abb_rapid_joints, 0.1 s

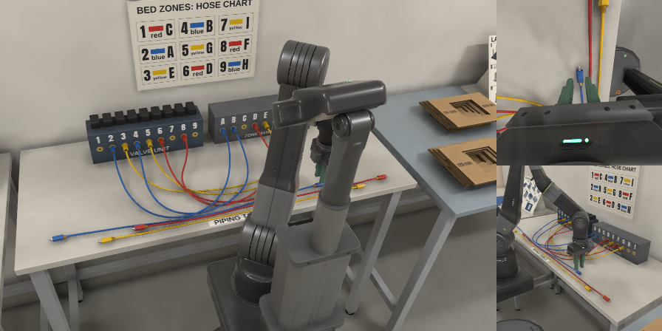R joints 39 28 103 0 49 50, 327 -300 44, 0 0 -100, -100 -2 0, 22. Torso joints 405. Base. Camera -611 331 1006, 71 -28 -65, -33 -94 6
MoveAbsJ [38.9,27.5,103.0,0.0,49.4,50.1], vmax, fine, tool0;
g_MoveTo 22.1;
Set_torso [405.0];
Set_base [0.0,0.0,0.0];

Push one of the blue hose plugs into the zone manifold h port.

MoveAbsJ [39.0,29.3,104.0,0.1,46.7,49.9], vmax, fine, tool0;
g_MoveTo 19.8;
Set_base [0.2,0.0,0.0];
